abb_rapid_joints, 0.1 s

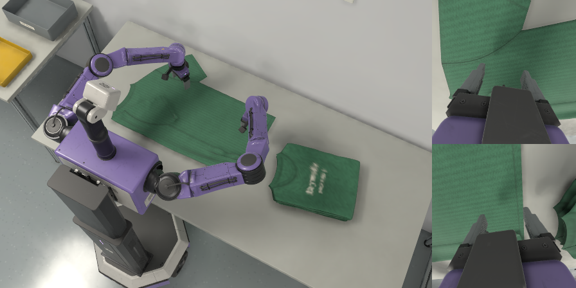R joints 117 56 48 90 -50 -85 50, 542 -362 870, 0 0 -100, 0 -100 0, 81. L joints 105 5 52 57 -34 -80 42, 627 54 866, 5 -2 -100, -37 -93 0, 80. Torso joints 697. Base. Camera -369 -651 2582, 40 21 -89, 47 -88 1
T_ROB_R: MoveAbsJ [117.2,56.2,47.9,89.9,-49.9,-84.8,50.3], vmax, fine, tool0;
T_ROB_R: g_MoveTo 80.7;
T_ROB_L: MoveAbsJ [105.4,4.9,52.0,56.8,-33.8,-79.6,41.9], vmax, fine, tool0;
T_ROB_L: g_MoveTo 80.5;
Set_torso [696.9];
Set_base [0.0,0.0,0.0];

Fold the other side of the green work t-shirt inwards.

T_ROB_R: MoveAbsJ [118.2,57.3,47.7,91.4,-50.4,-85.1,51.0], vmax, fine, tool0;
T_ROB_L: MoveAbsJ [106.6,5.7,51.8,59.3,-34.3,-78.9,42.7], vmax, fine, tool0;
Set_base [18.9,0.0,0.0];
